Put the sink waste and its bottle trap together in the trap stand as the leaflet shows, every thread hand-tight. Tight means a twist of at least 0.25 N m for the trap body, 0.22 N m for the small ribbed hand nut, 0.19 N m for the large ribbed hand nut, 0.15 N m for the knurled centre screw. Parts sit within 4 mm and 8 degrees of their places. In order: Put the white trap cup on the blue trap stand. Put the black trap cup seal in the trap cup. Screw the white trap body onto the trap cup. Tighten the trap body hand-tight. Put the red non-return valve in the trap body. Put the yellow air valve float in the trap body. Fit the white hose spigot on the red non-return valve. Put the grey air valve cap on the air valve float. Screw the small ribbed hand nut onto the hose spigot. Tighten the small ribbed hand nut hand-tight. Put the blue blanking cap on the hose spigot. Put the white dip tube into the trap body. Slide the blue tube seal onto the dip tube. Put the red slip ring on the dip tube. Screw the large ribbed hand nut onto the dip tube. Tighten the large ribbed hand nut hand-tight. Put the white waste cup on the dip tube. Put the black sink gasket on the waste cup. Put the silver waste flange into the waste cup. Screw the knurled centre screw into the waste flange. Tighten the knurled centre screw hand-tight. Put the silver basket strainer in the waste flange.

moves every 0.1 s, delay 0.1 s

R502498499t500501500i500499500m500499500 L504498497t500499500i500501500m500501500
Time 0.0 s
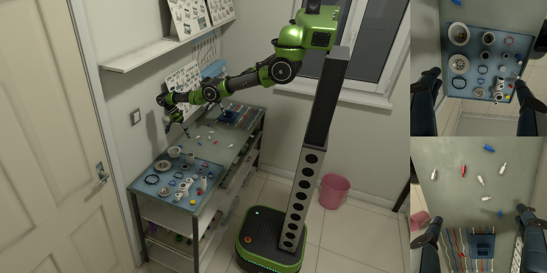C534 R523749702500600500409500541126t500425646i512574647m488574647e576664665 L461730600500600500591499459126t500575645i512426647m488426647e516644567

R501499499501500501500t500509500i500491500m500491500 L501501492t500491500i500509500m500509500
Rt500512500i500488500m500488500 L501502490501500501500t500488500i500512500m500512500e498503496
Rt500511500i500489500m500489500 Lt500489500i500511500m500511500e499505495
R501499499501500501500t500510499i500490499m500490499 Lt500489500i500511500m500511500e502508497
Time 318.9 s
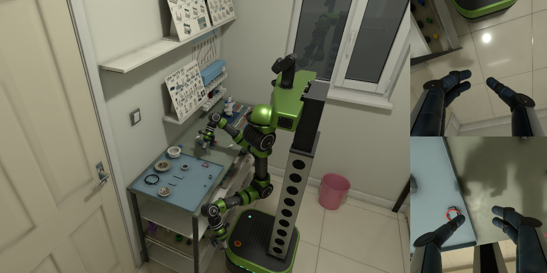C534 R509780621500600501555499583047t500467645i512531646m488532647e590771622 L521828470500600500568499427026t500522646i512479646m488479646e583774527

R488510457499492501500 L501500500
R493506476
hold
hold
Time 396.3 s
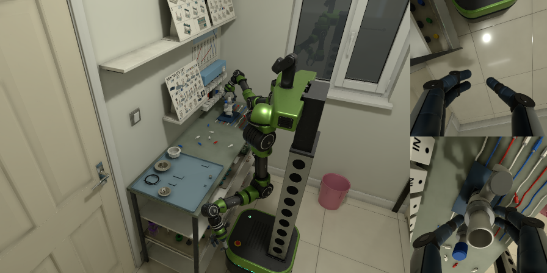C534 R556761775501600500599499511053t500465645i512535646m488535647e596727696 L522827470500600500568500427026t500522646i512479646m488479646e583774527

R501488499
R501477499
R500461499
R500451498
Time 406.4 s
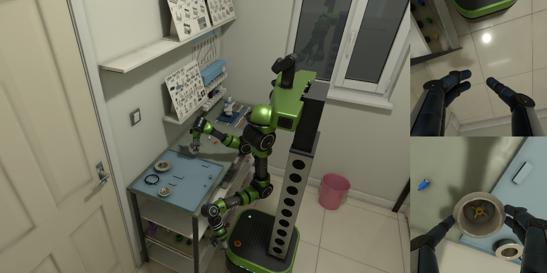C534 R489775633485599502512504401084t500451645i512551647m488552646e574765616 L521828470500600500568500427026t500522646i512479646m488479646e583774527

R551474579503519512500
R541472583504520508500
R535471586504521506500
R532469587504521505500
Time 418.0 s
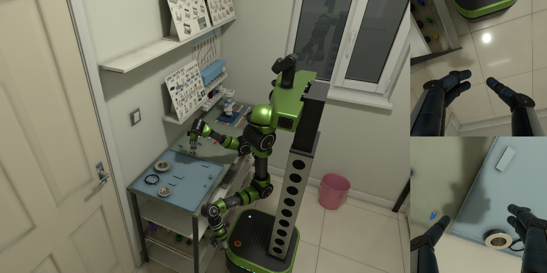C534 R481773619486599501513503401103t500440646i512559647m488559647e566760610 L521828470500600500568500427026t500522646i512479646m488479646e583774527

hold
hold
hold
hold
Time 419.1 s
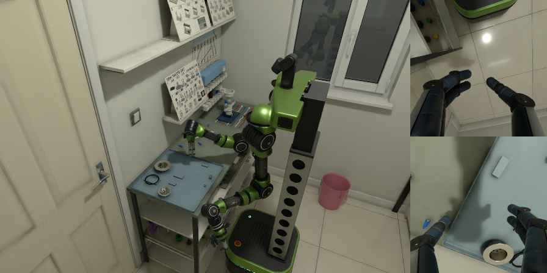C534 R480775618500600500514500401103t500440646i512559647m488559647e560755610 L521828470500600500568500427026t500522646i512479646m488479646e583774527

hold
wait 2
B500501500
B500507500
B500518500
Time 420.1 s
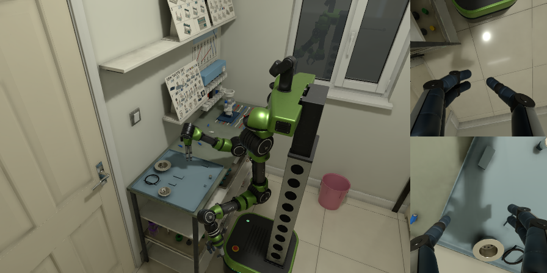C534 R474775606500600500514500401103t500440646i512559647m488559647e556756600 L515827458500600499568499427026t500522646i512479646m488479646e578774517

B500559500
B500562501
B500562501
B500560500
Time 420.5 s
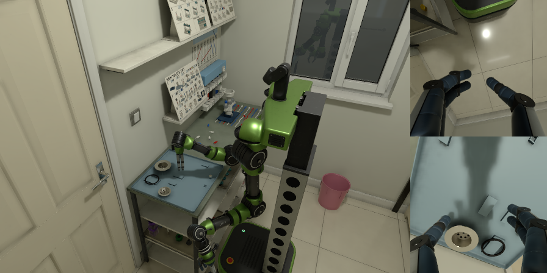C534 R462775582500600500514500401103t500440646i512559647m488559647e544756577 L504828434500600500568500427026t500522646i512479646m488479646e567774495

B500556500
B500551500
B500543500
B500533500
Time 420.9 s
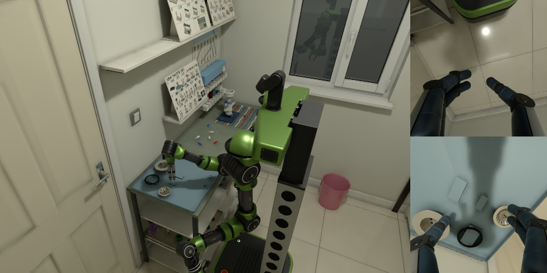C534 R452775561500600500514500401103t500440646i512559647m488559647e533756555 L493828413500600500568500427026t500522646i512479646m488479646e556774473

B500523500
B500512500
hold
hold
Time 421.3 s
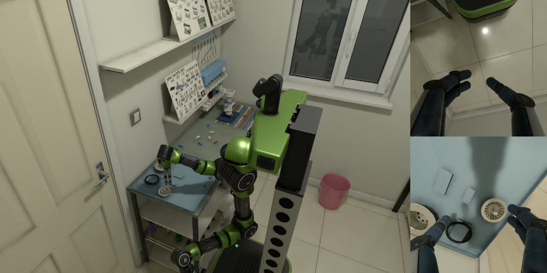C534 R448775554500600500514500401103t500440646i512559647m488559647e528756546 L489828406500600500568500427026t500522646i512479646m488479646e551774463

hold
hold
hold
hold
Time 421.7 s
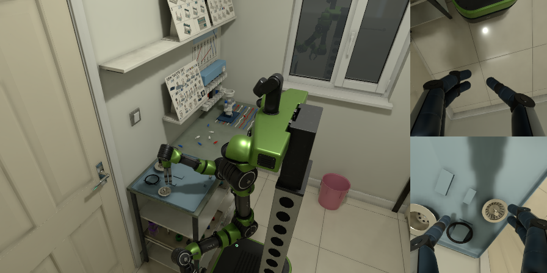C534 R448775554500600500514500401103t500440646i512559647m488559647e528756546 L489828406500600500568500427026t500522646i512479646m488479646e551774464

hold
hold
R494502505500501500500
R484505510500502500500
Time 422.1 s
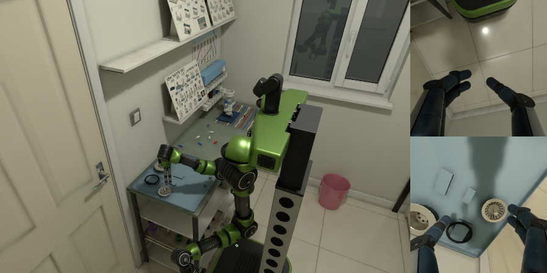C534 R448775554500600500514500401103t500440646i512559647m488559647e528756546 L489828406500600500568500427026t500522646i512479646m488479646e551774463

R467511519500503500500
R452516528500505501500
R442519534500505501500
R439520535499505501500
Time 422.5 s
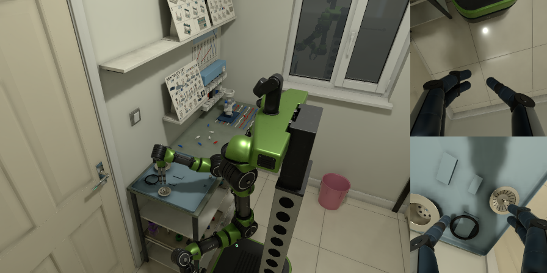C534 R437779560501600500511500401103t500440646i512559647m488559647e522751548 L489828406500600500568500427026t500522646i512479646m488479646e551774463

R449516531499504501500
R462512523500504502500
R479506514500502502500
R490502507
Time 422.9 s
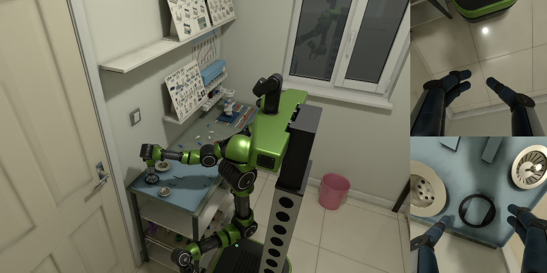C534 R421784569501600500506500400103t500440646i512559647m488559647e509736552 L489828406500600500568500427026t500522646i512479646m488479646e551774463

R497500503
hold
hold
hold
R500506500
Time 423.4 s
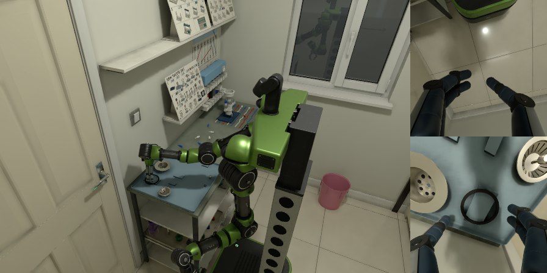C534 R420785570500600500506500400103t500440646i512559647m488559647e507733553 L489828406500600500568500427026t500522646i512479646m488479646e551774464

R500513499
R500520499
R501524499500501500500
R501524500
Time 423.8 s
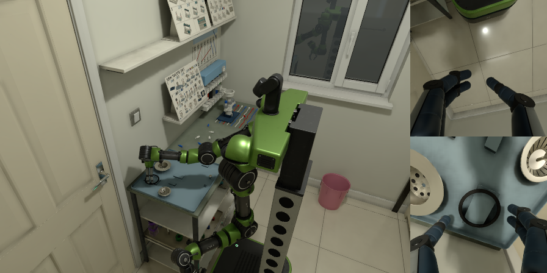C534 R419789570500600500506500400103t500440646i512559647m488559647e507733553 L489828406500600500568500427026t500522646i512479646m488479646e551774464

R501522500
R501515500500500500500
hold
hold
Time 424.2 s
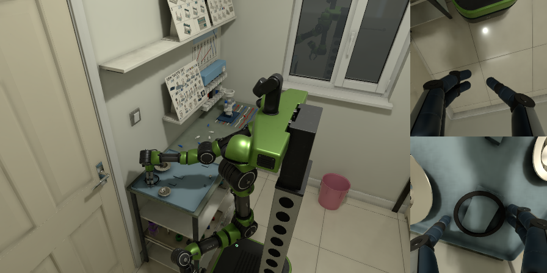C534 R419796570500600500505500400103t500440646i512559647m488559647e506732553 L489828406500600500568500427026t500522646i512479646m488479646e551774464

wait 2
Rt500503500i500497500m500496500
Rt500504500i500496500
Rt500504500m500495500
Rt500504500i500496500m500495500
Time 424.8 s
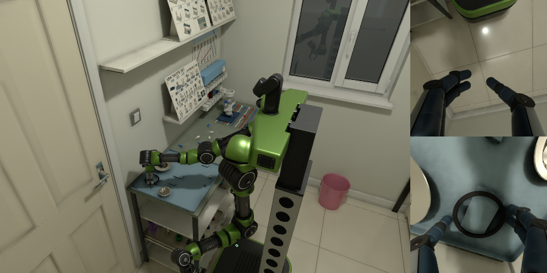C534 R419796570500600500505500400097t500443646i512558647m488556647e506732553 L489828406500600500568500427026t500522646i512479646m488479646e551774464

Rt500504500i500496500m500495500
Rt500504500i500495500m500495500
Rt500504500i500495500m500495500
Rt500504500i500495500m500495500
Rt500499500i500495500m500499500
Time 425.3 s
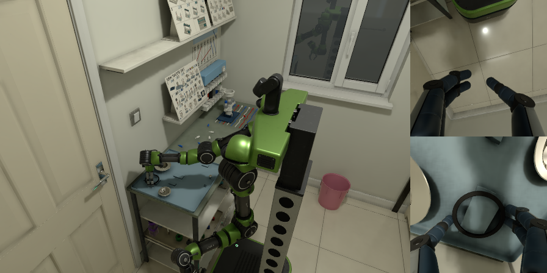C534 R419796570500600500505500400088t500447646i512554646m488551647e506732553 L489828406500600500568500427026t500522646i512479646m488479646e551774463

Ri500495500m500501500
Ri500494500
Rt500501500i500499500m500499500
Rt500505500i500498500m500496500
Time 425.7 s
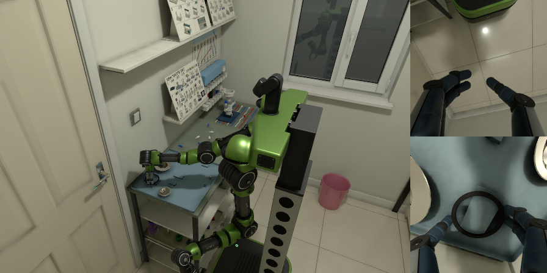C534 R419796570500600500505500400088t500445646i512550646m488551646e506732553 L489828406500600500568500427026t500522646i512479646m488479646e551774464

Rt500509500i500496500m500493500
hold
Ri500493500m500493500
Rt500507500i500492500m500492500
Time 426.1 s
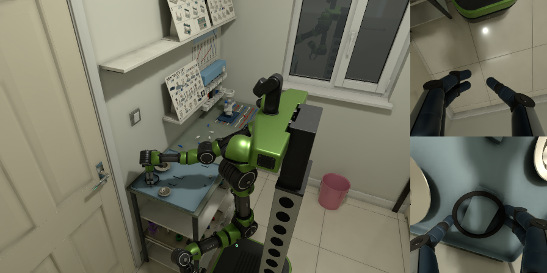C534 R419796570500600500505500400085t500448645i512551646m488550646e506732553 L489828406500600500568500427026t500522646i512479646m488479646e551774463

hold
Rm500493501
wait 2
R502489501
R503476503
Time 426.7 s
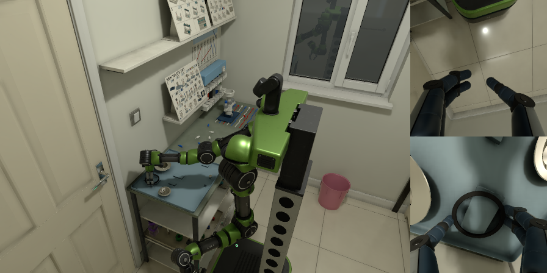C534 R419796570500600500505500400085t500448645i512550646m488550647e506732553 L489828406500600500568500427026t500522646i512479646m488479646e551774464

R511457510500501500500
R522444521500502500500
R538445536500504500500
R552454549500506500500
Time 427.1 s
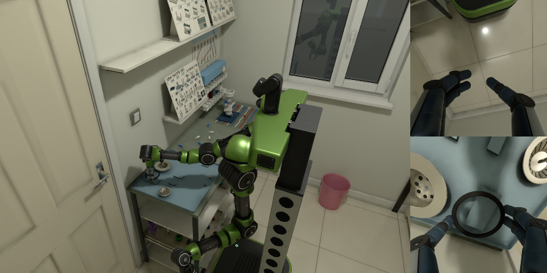C534 R421786572500600500504500400085t500448645i512550646m488549647e509736554 L489828406500600500568500427026t500522646i512479646m488479646e551774464

R562465558500508500500
R567471562501509502500
R569474563503510508500
R570475563506511515500
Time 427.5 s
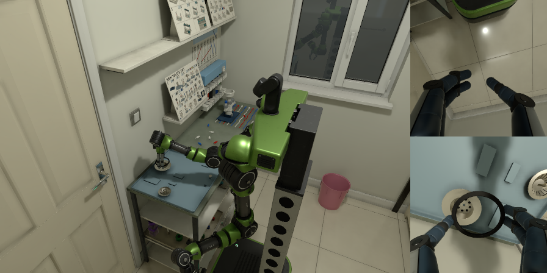C534 R438773588499600500497500400085t500448645i512550646m488549647e519747561 L489828406500600500568500427026t500522646i512479646m488479646e551774464

R571475564507512517500
R570474564508513516500
R568474566507513512500
R565474567506514508500
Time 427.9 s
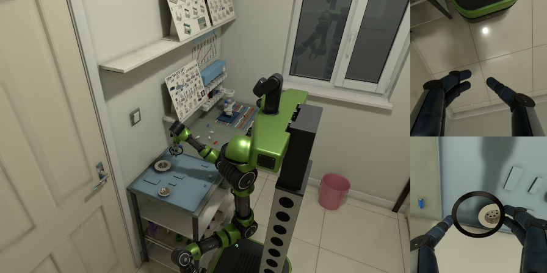C534 R459765608482598507484505401085t500448645i512550646m488549647e535759567 L489828406500600500568500427026t500522646i512479646m488479646e551774464

R562474569506515505500
R560474570505515504500
R558474572504515502500
R556473573503515500500
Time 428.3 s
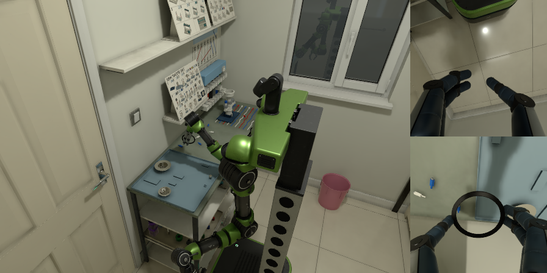C534 R478757630476596516469509405085t500448645i512550646m488549647e543763575 L489828406500600500568500427026t500522646i512479646m488479646e551774463

R553473575502515499500
R550473576502514498500
R548473577500513497500
R546473579498513496500
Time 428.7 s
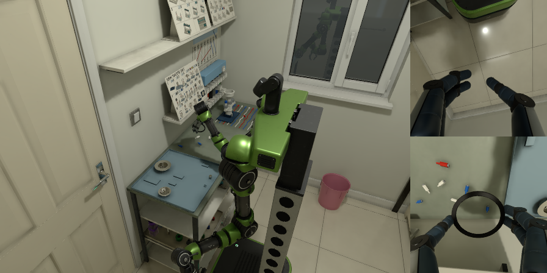C534 R495749653479595522454510412085t500448645i512550646m488549647e545759587 L489828406500600500568500427026t500522646i512479646m488479646e551774463

R543472580495512494500
R541472582492511492500
R538473581486509490500
R535474580481508488500
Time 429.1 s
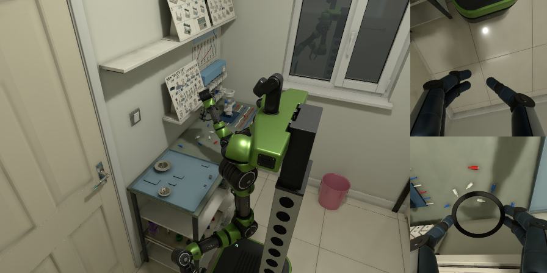C534 R509741678488597519444509418085t500448645i512550646m488549647e544748605 L489827406500600500568500427026t500522646i512479646m488479646e551774463

R535473580482507490500
R535472580488507493500
R536472578494506497500
R534473575498505499500
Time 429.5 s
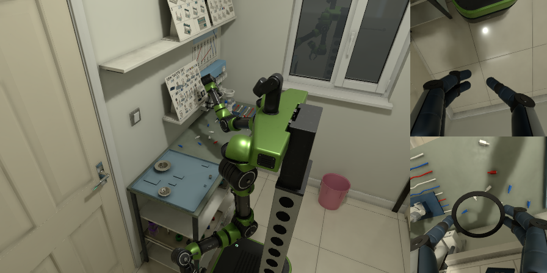C534 R520733704500600501438500422085t500448645i512550646m488549647e545724626 L489827406500600500568500427026t500522646i512479646m488479646e551774463

R530477564500504500500
R523481551501503500500
R515487532
R507492517
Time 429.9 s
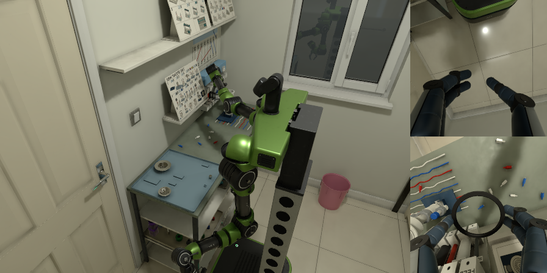C534 R529727724501600497434499425085t500448645i512550646m488549647e550698638 L489827406500600500568500427026t500522646i512479646m488479646e551774464

hold
hold
hold
hold
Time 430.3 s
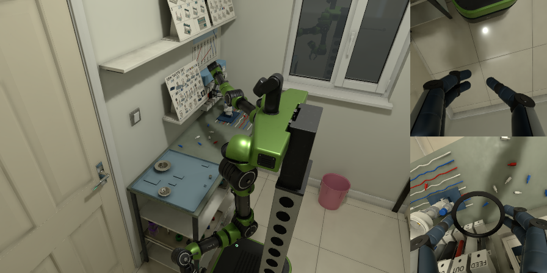C534 R532724730501600498433499426085t500448645i512550646m488549647e551689640 L489827406500600500568500427026t500522646i512479646m488479646e551774463

hold
hold
R500499497
R500498496
R499498495
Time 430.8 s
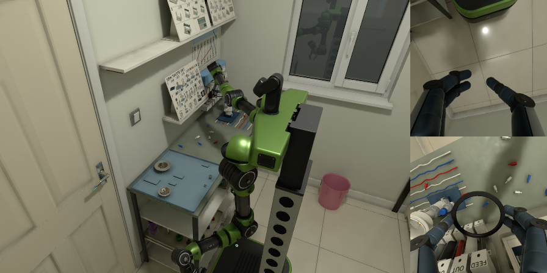C534 R532724730501600499433500426085t500448645i512550646m488549647e551690640 L489827406500600500568500427026t500522646i512479646m488479646e551774463

R500498496
hold
hold
hold
B500499500
